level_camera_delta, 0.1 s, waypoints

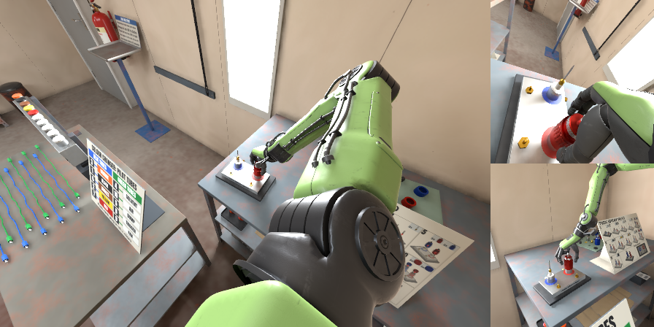R 58 647 522, 0 100 -1, -44 1 90, 55, tips 15 12 124, 24 82 125, 6 82 125, -10 40 66. Base. Head -52 50. Camera 1586, 0 77 64, 100 0 0

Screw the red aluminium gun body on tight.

R500502500501467501501t500499500i500500500m500500500r500500499 B500500500 E501501
